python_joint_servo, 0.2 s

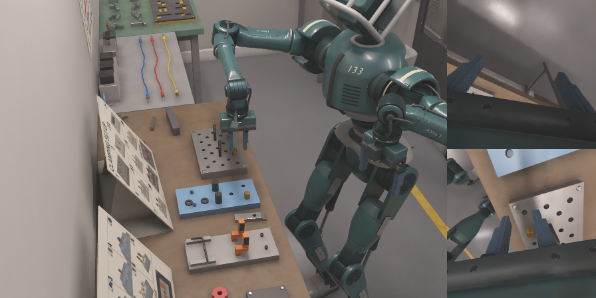R joints 101 31 -103 104 -83 81 4, 434 -99 116, 0 0 -100, 93 -38 0, 34. L joints 110 92 -83 134 109 -109 46, 269 351 226, 0 0 -100, 0 100 0, 110. Torso joints 429. Base. Camera 1127 1121 1108, -38 -72 -58, -87 48 -3
right.servo_j([1.762, 0.544, -1.805, 1.818, -1.440, 1.405, 0.061])
right.gripper.move(0.034)
left.servo_j([1.915, 1.602, -1.453, 2.345, 1.898, -1.903, 0.798])
left.gripper.move(0.110)
torso.move(0.429)
base.move(0.000, 0.000, 0.000)

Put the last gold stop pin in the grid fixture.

right.servo_j([1.724, 0.362, -1.785, 1.645, -1.435, 1.404, 0.065])
left.servo_j([1.915, 1.603, -1.452, 2.345, 1.899, -1.904, 0.797])
